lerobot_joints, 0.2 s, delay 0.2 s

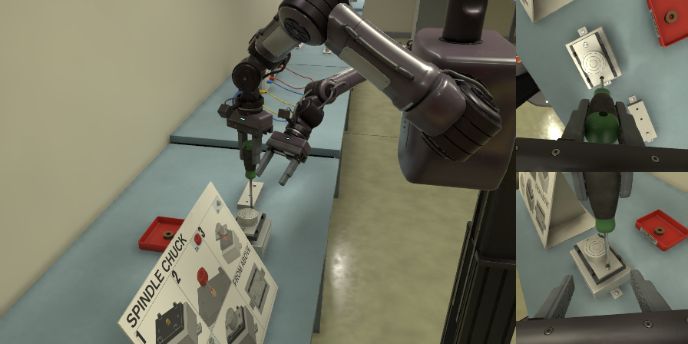R joints 46 73 -68 125 -29 -3 -116, 443 -98 162, 37 70 -62, 88 -47 0, 70. L joints 126 -3 -126 87 -54 38 60, 486 -39 241, 0 0 -100, 86 -51 0, 31. Torso joints 781. Base. Camera 240 1004 741, 19 -87 -45, -98 -21 0
{"right_j1.pos": 45.8, "right_j2.pos": 72.7, "right_j3.pos": -68.3, "right_j4.pos": 125.3, "right_j5.pos": -29.5, "right_j6.pos": -3.0, "right_j7.pos": -115.8, "right_grip.pos": 64, "left_j1.pos": 126.0, "left_j2.pos": -2.7, "left_j3.pos": -125.6, "left_j4.pos": 86.5, "left_j5.pos": -54.4, "left_j6.pos": 38.1, "left_j7.pos": 59.5, "left_grip.pos": 28, "t1.pos": 780.9, "forward.pos": 0.0, "left.pos": 0.0, "turn_left.pos": 0.0}

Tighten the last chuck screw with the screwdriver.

{"right_j1.pos": 45.7, "right_j2.pos": 72.6, "right_j3.pos": -68.3, "right_j4.pos": 125.2, "right_j5.pos": -29.5, "right_j6.pos": -3.0, "right_j7.pos": -115.9, "right_grip.pos": 64, "left_j1.pos": 129.9, "left_j2.pos": -5.8, "left_j3.pos": -131.3, "left_j4.pos": 88.0, "left_j5.pos": -45.1, "left_j6.pos": 40.7, "left_j7.pos": 11.5, "left_grip.pos": 0, "t1.pos": 781.6, "forward.pos": 0.0, "left.pos": 0.0, "turn_left.pos": 0.0}
